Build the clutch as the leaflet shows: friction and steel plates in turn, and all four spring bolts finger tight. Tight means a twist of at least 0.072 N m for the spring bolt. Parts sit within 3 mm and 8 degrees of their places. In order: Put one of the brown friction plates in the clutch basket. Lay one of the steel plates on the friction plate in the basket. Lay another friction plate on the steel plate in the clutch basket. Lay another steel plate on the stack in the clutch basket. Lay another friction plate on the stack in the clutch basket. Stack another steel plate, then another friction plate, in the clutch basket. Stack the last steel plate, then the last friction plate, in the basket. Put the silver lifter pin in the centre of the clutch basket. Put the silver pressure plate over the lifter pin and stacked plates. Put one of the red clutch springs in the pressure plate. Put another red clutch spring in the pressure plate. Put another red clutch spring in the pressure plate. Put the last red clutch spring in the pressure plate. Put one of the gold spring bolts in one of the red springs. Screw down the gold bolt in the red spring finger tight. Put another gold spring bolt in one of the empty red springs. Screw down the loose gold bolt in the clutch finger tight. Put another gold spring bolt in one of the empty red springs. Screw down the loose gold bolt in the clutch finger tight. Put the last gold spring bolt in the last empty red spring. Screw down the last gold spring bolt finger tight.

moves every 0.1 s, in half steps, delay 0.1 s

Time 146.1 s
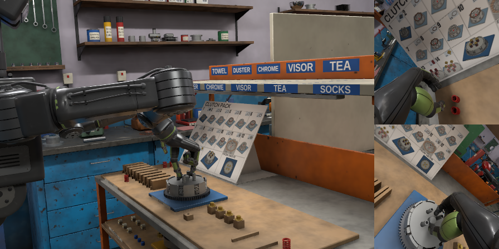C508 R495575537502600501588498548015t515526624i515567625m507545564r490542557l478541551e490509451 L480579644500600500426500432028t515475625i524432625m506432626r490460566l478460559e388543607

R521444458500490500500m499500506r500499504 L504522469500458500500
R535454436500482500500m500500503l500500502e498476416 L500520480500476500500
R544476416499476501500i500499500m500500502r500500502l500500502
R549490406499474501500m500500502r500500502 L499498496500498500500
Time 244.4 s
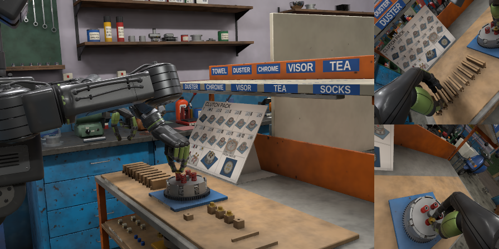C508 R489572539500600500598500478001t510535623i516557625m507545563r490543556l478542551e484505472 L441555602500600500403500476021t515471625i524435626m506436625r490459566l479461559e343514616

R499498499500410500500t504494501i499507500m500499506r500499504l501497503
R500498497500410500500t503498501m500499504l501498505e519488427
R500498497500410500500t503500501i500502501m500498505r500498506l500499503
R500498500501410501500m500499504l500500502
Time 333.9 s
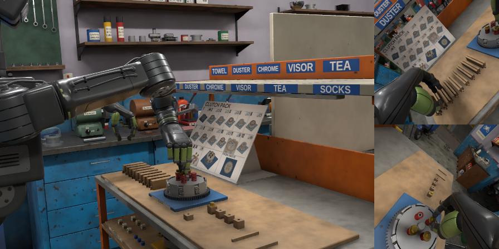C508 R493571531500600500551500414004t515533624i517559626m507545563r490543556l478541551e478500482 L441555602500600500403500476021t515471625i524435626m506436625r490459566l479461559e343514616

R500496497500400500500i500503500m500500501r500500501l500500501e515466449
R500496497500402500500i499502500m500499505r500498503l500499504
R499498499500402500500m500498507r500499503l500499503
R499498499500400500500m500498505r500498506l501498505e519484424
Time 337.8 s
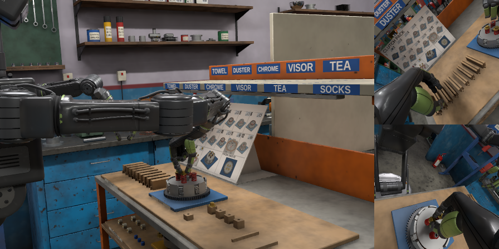C508 R493571532500600500407500536000t515535624i516556625m506543573r490540565l479539559e489521458 L441555602500600500403500476021t515471625i524435626m506436625r490459566l479461559e343515616

Rt500509497i501490497m500500497r500500497l500500497
R500498497501504499500t501510497i502489497m500500497r500500497
R500500497501528499500t501512497i502489496m500500497r500500497l500500498
R500500497500558500500t501513496i502487495m500500497l500501498
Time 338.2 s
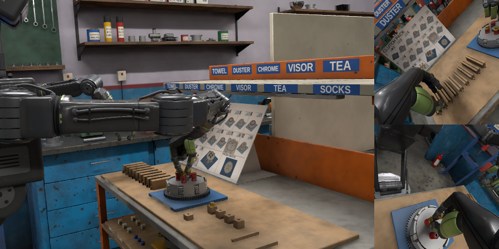C508 R493571532500600500410500545000t515535624i517555625m506544569r490540561l479539555e489522455 L441555602500600500403500476021t515471625i524435626m506436625r490459566l479461559e343515616

R502502496500582500500t501515495i502486495m500500497r500501498l501501498e509492422
R503502497500596500500t502517494i503485494m500500497r500501498l500501498
R502502496500594500500
R502502496500586500500m500501498r499501498l500501498e497460445
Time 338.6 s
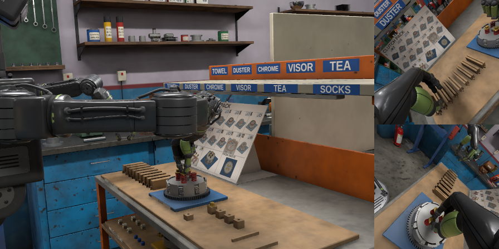C508 R493571532500600500449500586000t514535624i517555625m506544566r491541559l479541553e491520442 L441555602500600500403500476021t515471625i524435626m506436625r490459566l479461559e343515616

R502502496500578500500
R502502496501572499500
R500502494501570499500t504517494i501485493m500500498r500501499
R500502494500570500500e499488499
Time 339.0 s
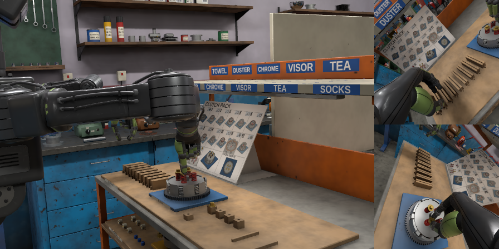C508 R493571532500600500505500600000t513535624i518554625m506545564r490541557l478542552e490511433 L441555602500600500403500476021t515471625i524435626m506436625r490459566l479461559e343515616

R500502494499572501500
R500502494500574500500t505517494r500501499l500500499
R499502496499580499500
R499502496499592499500
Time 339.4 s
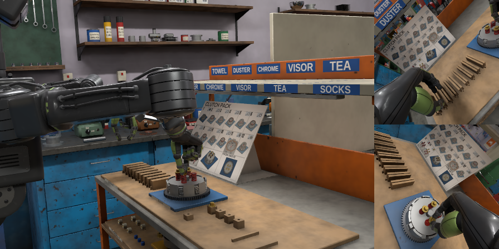C508 R493571531499600500563500578000t515535624i516555625m506545563r490543556l478542551e490509437 L441555602500600500403500476021t515471625i524435626m506436625r490459566l479461559e343515616

R499502496500600500500
R499500496500604500500e495500593
R499500496497606500500
R497500497497606500500
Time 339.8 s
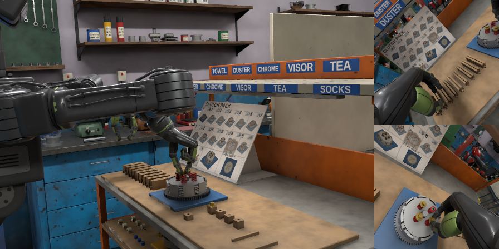C508 R494571531499600501599500511000t515535624i516554625m506545563r490543556l478542551e489510454 L441555602500600500403500476021t515471625i524435626m506436625r490459566l479461559e343515616

R497502497497606500500e475490598
R497502497497604500500e470476593
R497502497497604500500e464472587
R497502497499606501500e460468580
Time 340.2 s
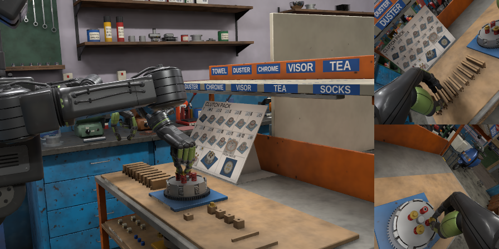C508 R493572531500600500577500436000t514535624i516554625m506545563r490543556l478542551e483506473 L441555602500600500403500476021t515471625i524435626m506436625r490459566l479461559e343515616

R496502498500606500500e459474570
R496502498500606500500e465494559
R497500500501588501500
R499500499500546503500
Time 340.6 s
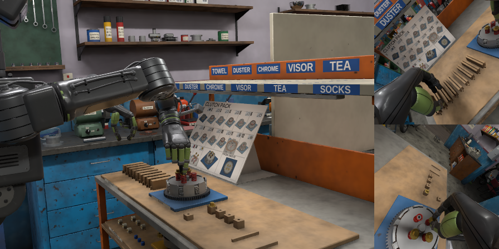C508 R493572531501600500519500402000t514535624i516555625m506545563r490543556l478542551e478503484 L441555602500600500403500476021t515471625i524435626m506436625r490459566l479461559e343515616

R499500499500514503500
hold
hold
R499500499500492500500t503510497i502491497
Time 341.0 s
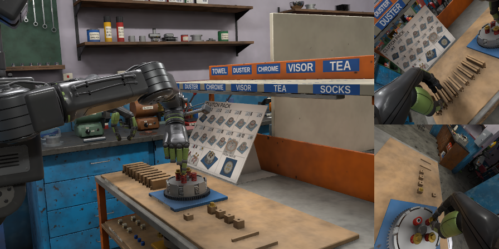C508 R493572531500600500506500400000t514536624i516555625m506545563r490543556l478542551e477505486 L441555602500600500403500476021t515471625i524435626m506436625r490459566l479461559e343515616

R499498499500482500500t500502500i500498500
R500498497501450501500t500498500i500502500
R500498497501416501500t499496500i499503500e509464472
R500498497500402500500i500503499
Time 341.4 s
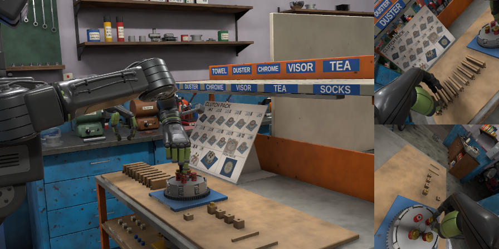C508 R493572531500600500534500406002t515534624i516557625m506545562r490543556l478542551e477503484 L441555602500600500403500476021t515471625i524435626m506436625r490459566l479461559e343515616

R500496497500400500500t500497500
R500496497500400500500t500499500i499502500m500500501e515464449
R500496497501400499500i499503501m500500502r500498503l500499501
R500498497501402499500t501500500m500499507r500498506l501498505
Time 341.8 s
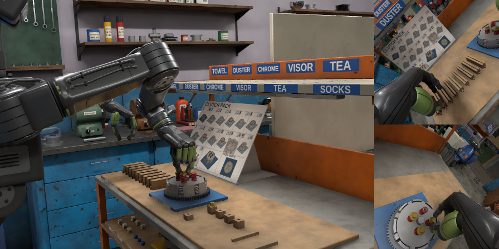C508 R494571531500600500590500456007t514531624i516560625m506545563r490543556l478541551e481494474 L441555602500600500403500476021t515471625i524435626m506436625r490459566l479461559e343515616

R500498497500402500500i500502500m500499505r500498506l500499504e519486427
R499498499500402500500m500500507r500500502l500500504
R499498499500402500500m500500505r500500502l500499504e515496417
R501498499501402501500m500500505r500500502l501499504
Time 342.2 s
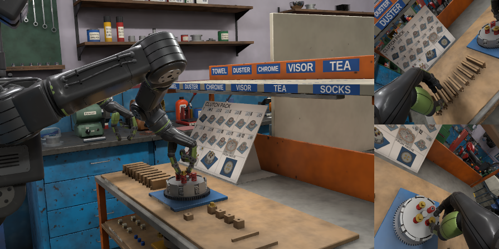C508 R493572531500600499595500530007t515531624i516563625m507543571r490540562l478540556e485491457 L441555602500600500403500476021t515471625i524435626m506436625r490459566l479461559e343515616

R500496500501402501500e507506424
R501498499500416500500r500500502
R501498499500430500500r500500502e496488470
R501498499501438501500r500500502
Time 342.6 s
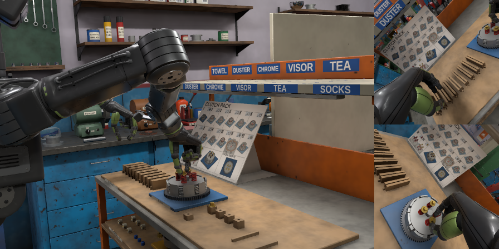C508 R493572531500600499554501584007t515531624i516563625m507543574r490540565l479539559e486491442 L441555602500600500403500476021t515471625i524435626m506436625r490459566l479461559e343515616

R501496499501442501500
R501498499501446501500e512540478
R500498500501446501500e519572474
R499500496500446500500e519588479
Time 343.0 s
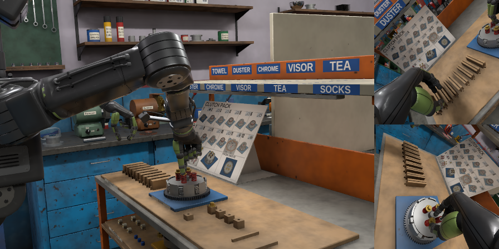C508 R493571532499600500509500600007t515531624i516563625m507543574r490540566l479539559e488498436 L441555602500600500403500476021t515471625i524435626m506436625r490459566l479461559e343515616

R499498496501436499500e516596493
R500498497501426499500e512604513
R500500497500418500500e505588534
R497500497500408500500
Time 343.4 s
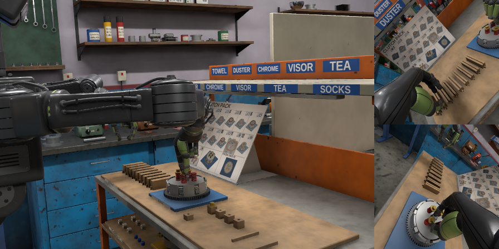C508 R493571532500600500464500593007t515531624i516563625m507543574r490540566l479539559e490514436 L441554602500600500403500476021t515471625i524435626m506436625r490459566l479461559e343514616

R496498498500402500500
R496498498500400500500
R496498498501418499500
R497498500500458497500
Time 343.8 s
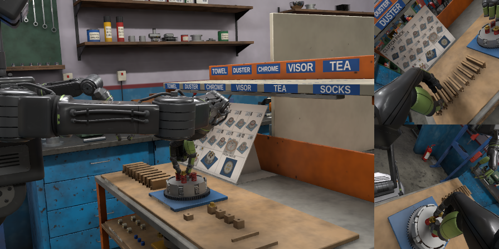C508 R493572532499600500411499546007t515531624i516563625m507543574r490540566l479539559e490522452 L441555602500600500403500476021t515471625i524435626m506436625r490459566l479461559e343515616

R500498497499488499500
hold
hold
hold
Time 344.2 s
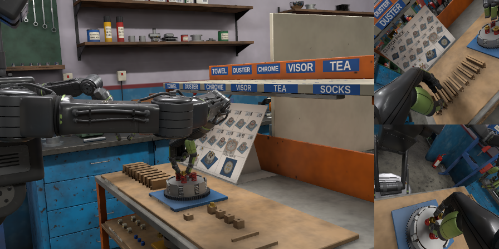C508 R493572532499600500407499536007t515531624i516563625m507543574r490540566l479539559e489523458 L441555602500600500403500476021t515471625i524435626m506436625r490459566l479461559e343515616

Rt500504500i500496500
hold
Rt500504500i500496500
Rt500504500i501496500
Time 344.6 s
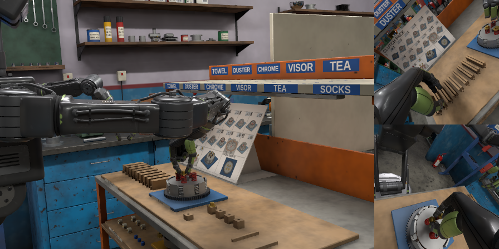C508 R493572532500600500407500536003t515534624i516560625m507543574r490540566l479539559e489522458 L441555602500600500403500476021t515471625i524435626m506436625r490459566l479461559e343515616

Rt500499500i501496500
Ri500495500
Rt500503499i500498499
Rt501511498i501492497m500500498r500500498l500500499
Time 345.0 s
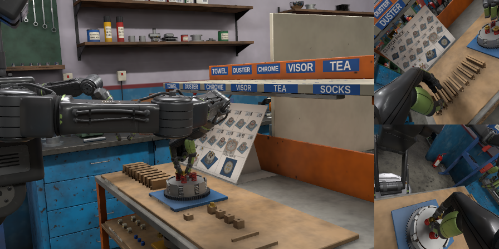C508 R493571532500600500407500536002t515533624i516556626m507543574r490540566l479539559e489522458 L441555602500600500403500476021t515471625i524435626m506436625r490459566l479461559e343515616

R500500497500504500500t502517495i503486494m500500497r500500497l500500497e500494497
R500500497500528500500t502518494i503484493m500500497r500500497l501500497e505496473
R500500497500558500500i503484493m500500497r500500497
R500500497501582499500i502485494m500500497r500500497l501501498e509496420
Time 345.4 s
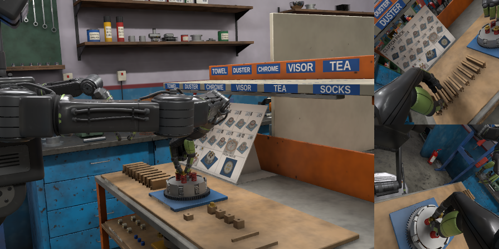C508 R493572532500600500413500550000t515536624i517555625m507543571r490540563l479539557e489522455 L441555602500600500403500476021t515471625i524435626m506436625r490459566l479461559e343515616

R502500496501596499500m500500497r500500497l500500498
R502500496500592500500t503517494m500500497r500500497l500500498e502474429
R500500497500584500500m500500497r500500497l500500498e498458449
R500500497500578500500
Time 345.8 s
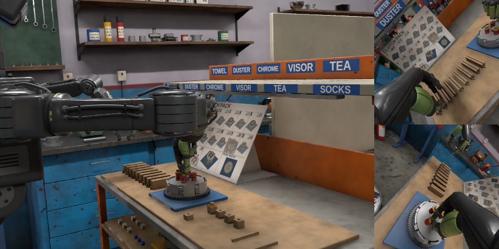C508 R493571532500600499471501596000t514536624i517555625m507544567r490540559l479539554e490516436 L441555602500600500403500476021t515471625i524435626m506436625r490459566l479461559e343515616

R500500497501572499500t504517494m500500497r500501498l500501498e496454482
R500500497501570499500
R499502496500570500500e499488499
R499502496500572500500m500501499r499501499l500501499
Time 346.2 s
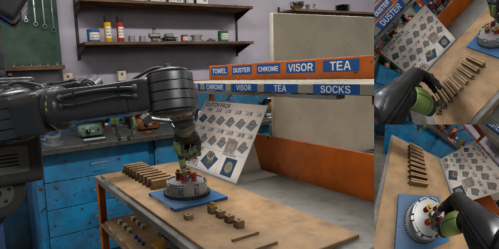C508 R493572531500600500518500598000t514536624i517555625m507544564r491541557l479540552e490508433 L441555602500600500403500476021t515471625i524435626m506436625r490459566l479461559e343515616

R500500497500574500500
R500500497500580500500
R499500496500592500500r500502499l500501500
R499500496500602500500
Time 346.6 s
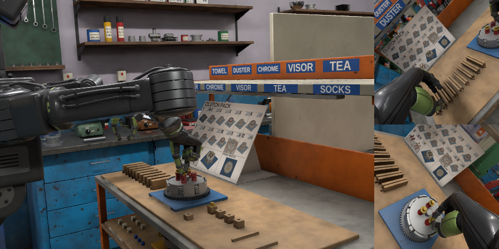C508 R493572531500600500576500565000t514536624i517555625m507545563r490542556l478542551e490509440 L441555602500600500403500476021t515471625i524435626m506436625r490459566l479461559e343515616

R500500497500606500500e496504592
R500500497499606501500
R500500497497606500500e484506599
R497502497497606500500e475488598
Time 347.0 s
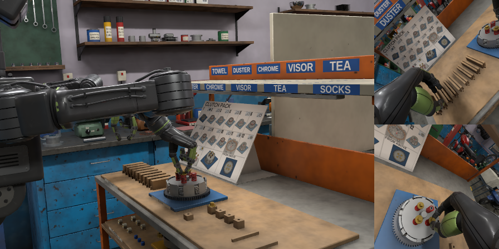C508 R493572531499600501600500501000t514536624i517555625m507545563r490543556l478542551e489510454 L441555602500600500403500476021t515471625i524435626m506436625r490459566l479461559e343515616

R497502497499606501500t505518493e471482588
R497502497499606501500e466474583
R497502497499606501500e460466580
R497502497499606501500t507518494i502486495e459474573
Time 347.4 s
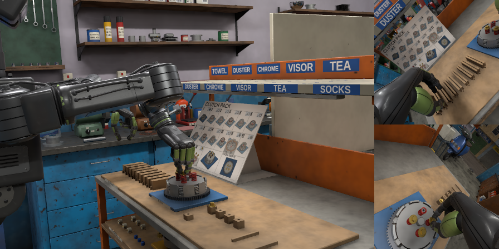C508 R493572531501600501563500422000t513536624i517555625m507545563r490543556l478542551e481504477 L441555602500600500403500476021t515471625i524435626m506436625r490459566l479461559e343515616

R496500498499604501500e465496559
R497500500500588503500
R499500499500548503500
hold
